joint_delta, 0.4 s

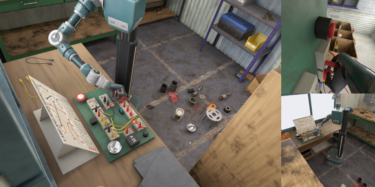R joints 49 20 -91 92 -66 20 41, 398 231 833, 50 73 -47, -81 58 5, 0, tips 14 36 105, 19 55 108, 7 45 62, -10 43 56, -22 42 51. Torso joints 727. Base. Camera 1112 546 1791, -64 -19 -74, -43 89 14

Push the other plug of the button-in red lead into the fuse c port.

R490498506490503507486500t506515492i503485491m500500500r500500500l500500500 B500500500
